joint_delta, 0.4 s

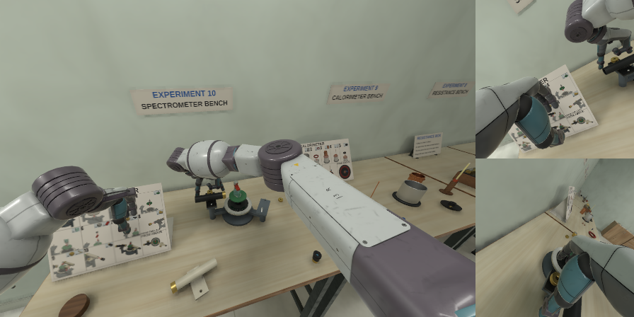R joints 99 2 -105 58 70 -103 137, 810 33 1001, 0 0 -100, 17 -99 0, 79, tips 22 -8 153, 22 127 153, 8 54 93. L joints 45 58 -28 133 41 -100 61, 563 296 1117, 0 -1 -100, -96 -26 0, 52, tips 21 -22 153, 33 -94 154, 9 -95 154. Torso joints 549. Base. Head -9 29. Camera 144 -14 1556, 87 -13 -48, -15 -99 0

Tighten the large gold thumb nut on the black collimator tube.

R497495513487517475523476t500518500i500483501m500500500 L501499499500499499500501t500501500m500499500 B500500500 E500500
